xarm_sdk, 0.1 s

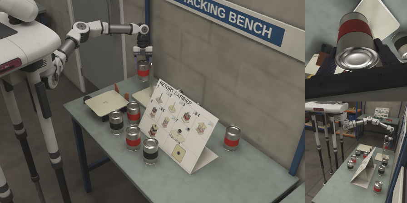R 847 -69 978, -23 -21 -95, 66 -75 1, 73. Base. Camera -450 -1278 2040, 60 53 -60, 66 -75 0
arm.set_servo_cartesian([846.6, -69.2, 977.8, 179.5, 18.0, 41.3])
arm.set_gripper_position(563)
base.move(0.0, 0.0, 0.0)

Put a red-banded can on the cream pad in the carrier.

arm.set_servo_cartesian([868.7, -105.0, 954.7, 179.8, 18.0, 46.9])
arm.set_gripper_position(486)
